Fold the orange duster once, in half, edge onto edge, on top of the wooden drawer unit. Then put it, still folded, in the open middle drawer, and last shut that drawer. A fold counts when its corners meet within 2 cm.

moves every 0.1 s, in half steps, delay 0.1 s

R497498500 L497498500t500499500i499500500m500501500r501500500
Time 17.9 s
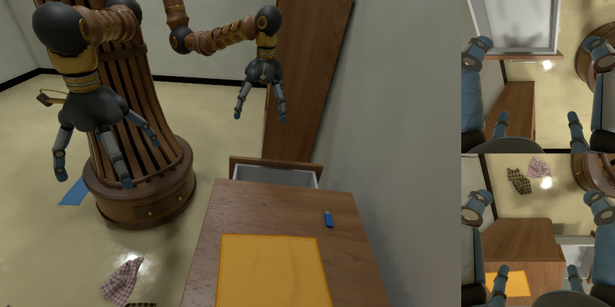C538 R429592362500600500580500560195t500390679i609500679m500609679r391500679e415528465 L529601450500600500420500440195t500610679i610500679m500390679r390500679e450558513

R503492500499500498500t500506500i494500500m500494500r506500500 L500492494498500501500t500494500i494500500m500506500r506500500
R514482501498500494500t500512500i489500500m500489500r511500500 L507482484498500504500t500488500i488500500m500512500r512500500
R517480501498498494500t500511500i489500500m500489500r511500500 L508480482498500504500t500489500i489500500m500511500r512500500
R510486499499498496500t500508500i489500500m500489500r511500500 L504486489498500504500t500491500i489500500m500511500r511500500
R504492499t500506500i489500500m500489500r511500500 L500492494t500494500i489500500m500511500r511500500
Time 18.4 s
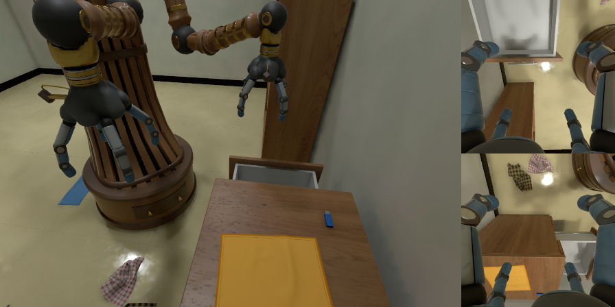C538 R432589362503600498579499561176t500402679i598500679m500598679r402500679e416527466 L531599447497600499420497440175t500597679i597500679m500403679r403500679e453557510

R503492500500500497500t500505500i489500500m500489500r511500500 L502492496t500495500i489500500m500511500r511500500
R504492502t500506500i489500500m500489500r511500500 L500492494498500501500t500495500i489500500m500511500r511500500
R504492502497500497500t500507500i489500500m500489500r511500500 L500492494t500493500i489500500m500511500r511500500
R503494500t500508500i489500500m500489500r511500500 L502492496t500492500i489500500m500511500r511500500
R503494500t500508500i489500500m500489500r511500500 L500492494500500503500t500491500i489500500m500511500r511500500
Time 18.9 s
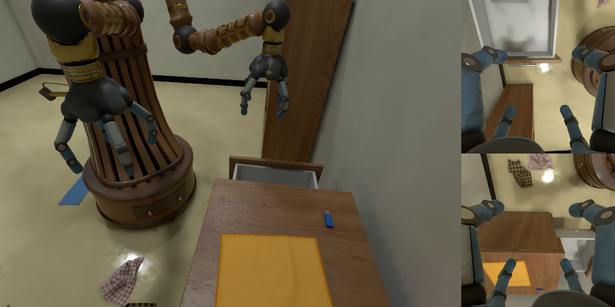C538 R434587362505600497579498561145t500414679i579500679m500579679r421500679e417527466 L531597446496600498420495440145t500586679i579500679m500421679r422500679e455557508

R504492502500500497500t500508500i489500500m500489500r511500500 L500492494t500491500i488500500m500512500r512500500
R504492502t500509500i489500500m500489500r511500500 L500492494t500491500i488500500m500512500r512500500
R503492500t500509500i488500500m500488500r512500500 L499492496t500491500i488500500m500512500r512500500
R503492500499498498500t500509500i488500500m500488500r512500500 L501490492498500501500t500491500i488500500m500512500r512500500
R503494500497498497500t500510500i488500500m500488500r512500500 L504486486496500501500t500490500i488500500m500512500r512500500e525494505
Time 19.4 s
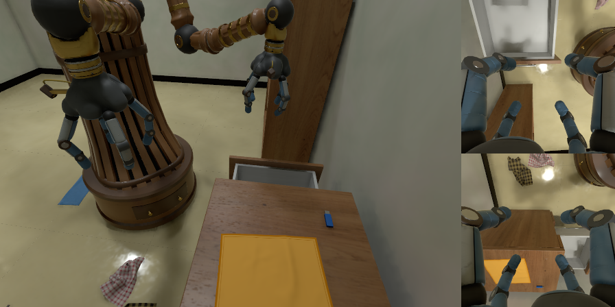C538 R436585362506600497579497562115t500428679i562500679m500562679r438500679e417526467 L532595444494600498421494440113t500572679i561500679m500439679r439500679e458556507

R503494500499500496500t500511500i487500500m500487500r513500500 L505486485t500488500i487500500m500512500r512500500e536494517
R503492500t500512500i487500500m500487500r513500500 L505490493t500488500i487500500m500513500r513500500e538494523
R503492500499500498500t500512500i493500500m500493500r507500500 L502494499500500503500t500488500i494500500m500506500r506500500e535494525
R504492502499500498500t500513500i494500500m500494500r506500500 L497498503t500487500i494500500m500506500r506500500e533494527
R508488501499500496500t500513500i496500500m500496500r504500500 L500490494498500504500t500487500e545490528
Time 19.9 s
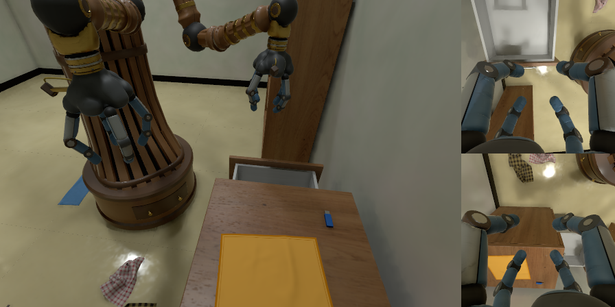C538 R437583362509600496579496562081t500446679i547500679m500547679r453500679e418525467 L533593442493600497421492440080t500553679i547500679m500453679r453500679e466555513

R513482500498498494500t500503499i493500498m500493498r507500498 L504484486497500505500t500494498i488500497m500512497r512500497e559484529
R516480500498498494500t500512496i480500493m500480493r520500493 L507482486498500507500t500498500i499500500m500502500r501500500e558480519
R517480501498500494500t500502499i498500499m500498499r502500499 L507482486498500507500t500498500i501500500m500499500r499500500e548482507
R516478500496500493500t500511498i490500497m500490497r510500497 L507478481497500505500e541482499
R516478500496498493500t500498502i510500504m500510504r490500504 L507478481497500505500e540482497
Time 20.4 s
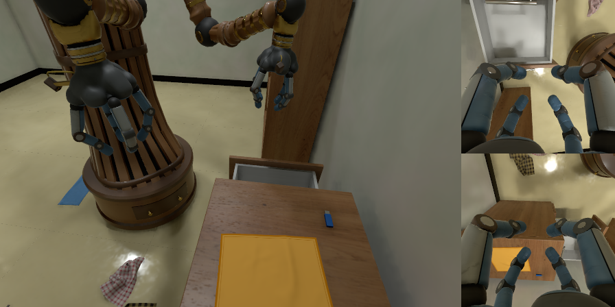C538 R442578361514599494578493562058t500458677i536500676m500536676r464500676e420524468 L535589438488599495421488440067t500544679i543500679m500457679r457500679e479551517

R516478500498498494500 L507480484497500505500e537482497
R523472499498498491500i509500503m500509503r491500503e516482500 L510474475497500508500e543476492
R544452494494498484500e523472502 L519454452493500514500e567460477
R564434485492496478500e527468498 L524438432492500518500e581446460
R569428473490496477500e528466487 L523434422492498518500e576440448
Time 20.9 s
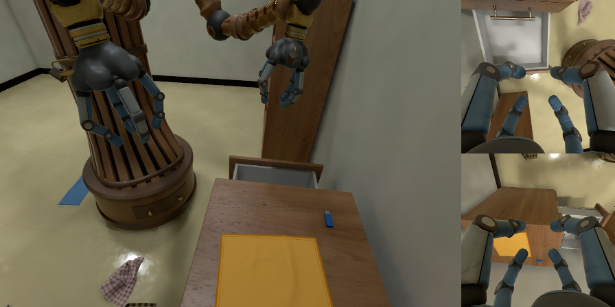C538 R453567360526596489575487565067t500456679i543500679m500543679r457500679e424518469 L539579427478597492423477440068t500544679i543500679m500456679r456500679e494542512

R567430461492496478500e532462473 L518436416492500515500e573434450
R563436451497498484500e538454452 L514438412492500509500e580426461
R564440443499498490500e542448435 L510440410493500501500e576422469
R563442435503498495500e539444422 L506442411495500485500e555434463
R559446431505498496500e534440413 L500444411499500472500e532448451
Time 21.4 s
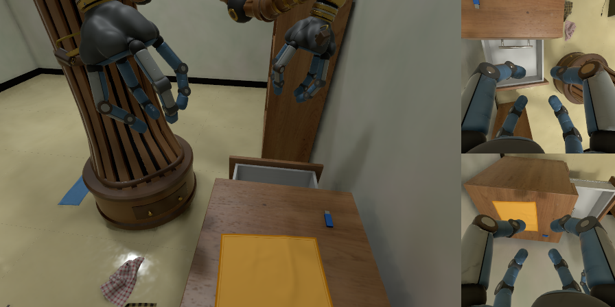C538 R471552347537592488571480567067t500456679i543500679m500543679r457500679e432508460 L543565405472595488424471442068t500544679i543500679m500456679r456500679e510526502

R554450425503498495500e527440408 L495444407500500466500e517454440
R553452420503498495500e520440404 L496446406498500467500e512454434
R552454419505500496500e512440400 L496448406500500469500e508450430
R552456419505500496500e505438398 L495452407500500469500e502448425
R553456420503498495500e497436395 L493452406499500472500e496446422
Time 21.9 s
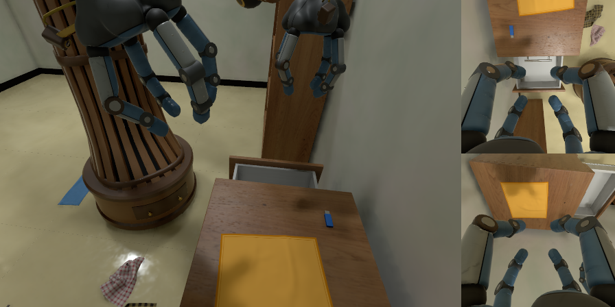C538 R488538323539592494570475567067t500456679i543500679m500543679r457500679e439488429 L543550377503599489419496442068t500544679i543500679m500456679r456500679e515510482

R550458423503498495500e490438396 L490452406499500472500e492442420
R542462432503500495500e482446405 L490452406499500472500
R534468447e481456419 L490450406499502472500
R526476462e482468439 L490450406499502472500
R517484477500500497500 L490452406499500472500
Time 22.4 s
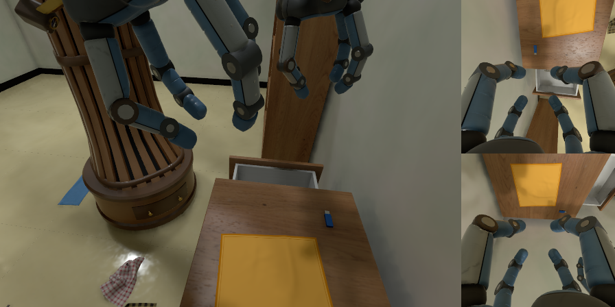C538 R499529306541591497569471567067t500456679i543500679m500543679r457500679e435474407 L542538351527596490420517442068t500544679i543500679m500456679r456500679e511493460

R507492489 L492454407499500472500
L491456410499502472500
L492460423499502474500
L494466437497502479500
R498498504 L496476456499500483500
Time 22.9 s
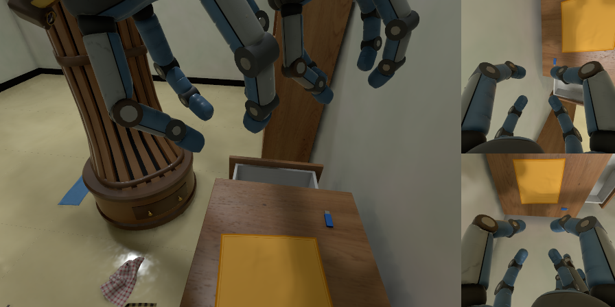C538 R500528304542591498568470567067t500456679i543500679m500543679r457500679e434473405 L541528330546588490425533442068t500544679i543500679m500456679r456500679e499479442

L497484471500500487500
hold
L497496500
hold
L498498504
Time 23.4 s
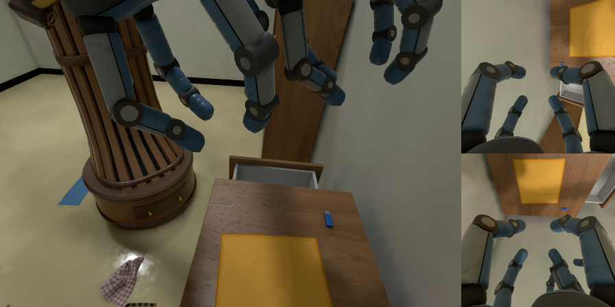C538 R500528305542591497568470567067t500456679i543500679m500543679r457500679e434473405 L541525324552585490428538442068t500544679i543500679m500456679r456500679e491473435

hold
hold
R495496504 L497498505
L495498507
hold
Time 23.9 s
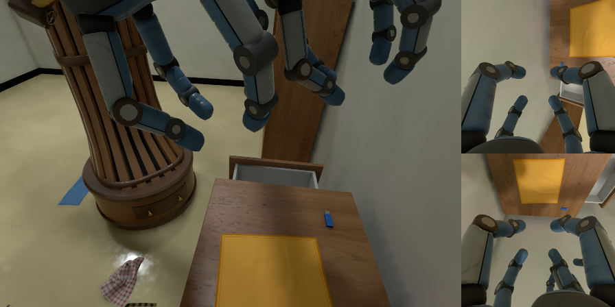C538 R500528305542591497568470567067t500456679i543500679m500543679r457500679e434473405 L541525324552585490428538442068t500544679i543500679m500456679r456500679e492473436

hold
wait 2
R497500503
R497506503e494504487 L498504504e487502490
R497514503e493514485 L498514504e487512490
R498522501e493522485 L498524504e488518489
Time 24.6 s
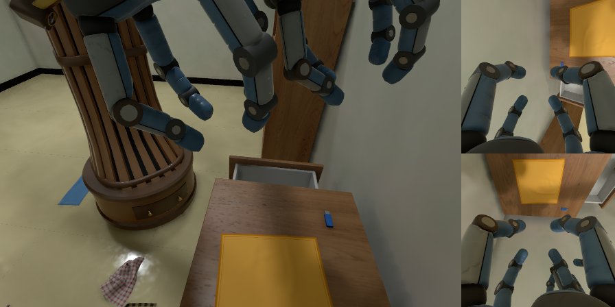C538 R500529305542591497568470567067t500456679i543500679m500543679r457500679e435474406 L541525324552585490428538442068t500544679i543500679m500456679r456500679e492474436

R498530501e493530485 L497530503e489524491
R497536503e494536487 L497536503e489532491
R497542503e494542487 L498542504e488538492
R498548501e493546485 L498548504e487540490
R497550503e493546485 L497550503e487540490
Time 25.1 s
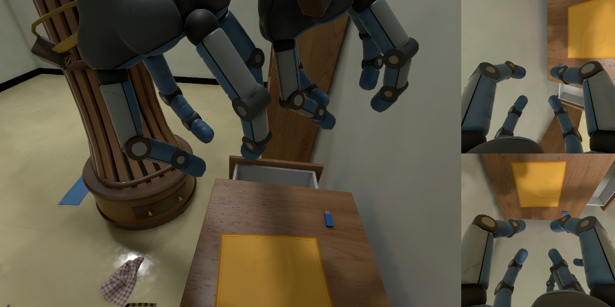C538 R500540305542591497568470567067t500456679i543500679m500543679r457500679e434486405 L541537325552585490428538442068t500544679i543500679m500456679r456500679e492486436

R497546503e494546487 L497548503e487538490
R498540501e494542487 L498540504e489536491
R498542501e493542485 L498540504e489538491
R497542503e494542487 L498542504e488538492
R497540503e494540487 L497540503e488534492
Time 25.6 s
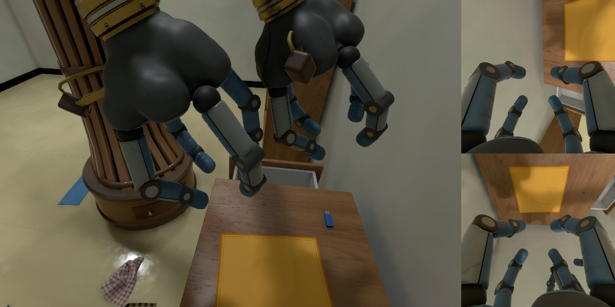C538 R500553305542591497568470567067t500456679i543500679m500543679r457500679e434498405 L541550325552585490428538442068t500544679i543500679m500456679r456500679e492499436

R498538501e494540487 L497538503e489534491
R498540501e494542487 L497540503e489536491
R497542503e494544487 L498544504e488538492
R497538503e494538487 L500536503e489534491
R498538501e494538487 L497536503e489536491
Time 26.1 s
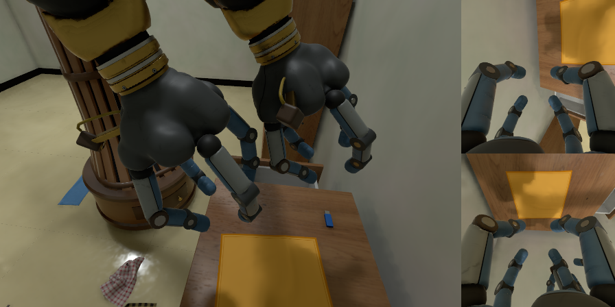C538 R500565305542591497568470567067t500456679i543500679m500543679r457500679e434509405 L541562325552585490428538442068t500544679i543500679m500456679r456500679e492510436

R500540503e494542487 L497540503e489538491
R497544503e494546487 L498544504e488540492
R497540503e494542487 L500540503e488536492
R498540501e494540487 L497540503e489536491
R498540501e494542487 L497540503e491536492
